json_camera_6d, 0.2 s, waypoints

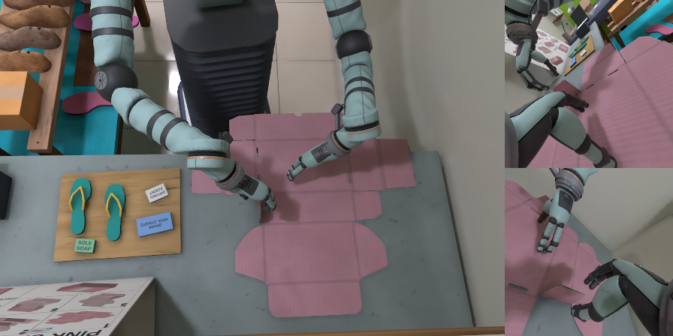R 9 75 917, 2 43 90, 92 36 -19, 39, tips 12 14 105, 18 66 106, 3 66 105. L 141 -3 1016, -4 34 94, 88 -44 19, 81, tips 12 11 103, 18 -89 104, 4 -90 105. Base. Camera 981, 4 -34 -94
{"right": {"position": [0.009, 0.075, 0.917], "rotation": [0.403, -0.828, 0.391, 0.915, 0.356, -0.188], "gripper": 0.039, "thumb": [0.012, 0.014, 0.105], "index": [0.018, 0.066, 0.106], "middle": [0.003, 0.066, 0.105]}, "left": {"position": [0.141, -0.003, 1.016], "rotation": [-0.474, -0.835, 0.281, 0.880, -0.435, 0.192], "gripper": 0.081, "thumb": [0.012, 0.011, 0.103], "index": [0.018, -0.089, 0.104], "middle": [0.004, -0.090, 0.105]}, "base": [0.000, 0.000, 0.000]}

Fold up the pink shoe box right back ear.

{"right": {"position": [0.012, 0.071, 0.918], "rotation": [0.188, -0.870, 0.456, 0.982, 0.175, -0.072], "gripper": 0.040, "thumb": [0.012, 0.013, 0.105], "index": [0.018, 0.066, 0.106], "middle": [0.003, 0.066, 0.106]}, "left": {"position": [0.137, 0.004, 1.016], "rotation": [-0.306, -0.900, 0.310, 0.951, -0.276, 0.137], "gripper": 0.081, "thumb": [0.012, 0.011, 0.104], "index": [0.018, -0.090, 0.104], "middle": [0.004, -0.090, 0.105]}, "base": [0.000, 0.000, 0.000]}
